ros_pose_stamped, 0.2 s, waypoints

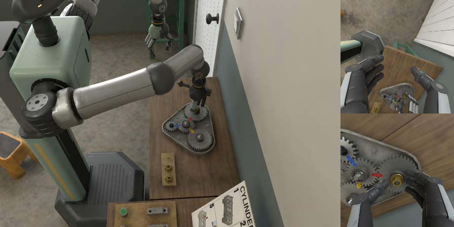R 565 81 61, 0 0 -100, 39 92 0, 36, tips 0 -28 145, 23 25 146, 0 26 147, -23 25 146. L 400 339 192, 0 0 -100, 95 31 0, 60, tips 0 40 145, 23 -38 147, 0 -38 147, -23 -38 147. Base. Camera 432 -778 1093, 1 62 -78, 100 -2 -1
right_pose: {position: {x: 0.5648, y: 0.0814, z: 0.0605}, orientation: {x: -0.200, y: -0.980, z: 0.002, w: 0.002}}
right_gripper: {position: 0.0362}
right_thumb: {thumb_x: 0.0000, thumb_y: -0.0276, thumb_z: 0.1449}
right_index: {index_x: 0.0230, index_y: 0.0254, index_z: 0.1463}
right_middle: {middle_x: 0.0000, middle_y: 0.0263, middle_z: 0.1467}
right_ring: {ring_x: -0.0230, ring_y: 0.0251, ring_z: 0.1463}
left_pose: {position: {x: 0.4005, y: 0.3389, z: 0.1922}, orientation: {x: -0.587, y: -0.810, z: 0.001, w: 0.001}}
left_gripper: {position: 0.0597}
left_thumb: {thumb_x: 0.0000, thumb_y: 0.0397, thumb_z: 0.1448}
left_index: {index_x: 0.0230, index_y: -0.0376, index_z: 0.1466}
left_middle: {middle_x: 0.0000, middle_y: -0.0377, middle_z: 0.1467}
left_ring: {ring_x: -0.0230, ring_y: -0.0380, ring_z: 0.1467}
base: {forward: 0.0000, left: 0.0000, turn_left: 0.000}

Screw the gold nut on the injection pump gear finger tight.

right_pose: {position: {x: 0.5651, y: 0.0815, z: 0.0618}, orientation: {x: 0.026, y: -1.000, z: 0.002, w: 0.001}}
right_thumb: {thumb_x: 0.0000, thumb_y: -0.0275, thumb_z: 0.1450}
right_index: {index_x: 0.0230, index_y: 0.0257, index_z: 0.1463}
right_middle: {middle_x: 0.0000, middle_y: 0.0269, middle_z: 0.1468}
right_ring: {ring_x: -0.0230, ring_y: 0.0247, ring_z: 0.1461}
left_pose: {position: {x: 0.4002, y: 0.3389, z: 0.1924}, orientation: {x: -0.587, y: -0.810, z: 0.001, w: 0.001}}
left_gripper: {position: 0.0588}
left_thumb: {thumb_x: 0.0000, thumb_y: 0.0396, thumb_z: 0.1450}
left_index: {index_x: 0.0230, index_y: -0.0375, index_z: 0.1462}
left_middle: {middle_x: 0.0000, middle_y: -0.0375, middle_z: 0.1467}
left_ring: {ring_x: -0.0230, ring_y: -0.0383, ring_z: 0.1468}
